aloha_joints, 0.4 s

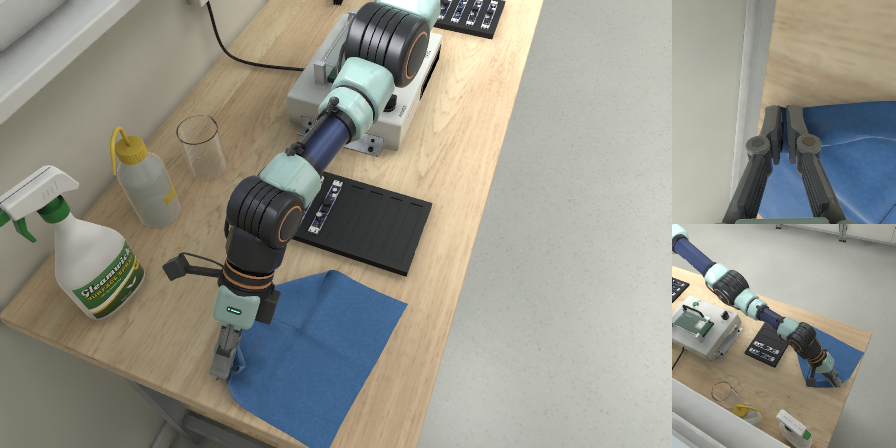R joints 37 57 30 0 -50 68, 610 -452 31, 48 -36 -80, -82 15 -56, 5. Torso joints 288. Base. Camera 875 -313 703, -59 4 -81, 9 100 -1
[0.639, 1.003, 0.516, 0.003, -0.877, 1.190, 0.05, 0.288, 0.000, 0.000, 0.000]

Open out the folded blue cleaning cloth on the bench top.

[0.641, 0.943, 0.684, 0.005, -0.982, 1.166, 0.19, 0.288, 0.000, 0.000, 0.000]
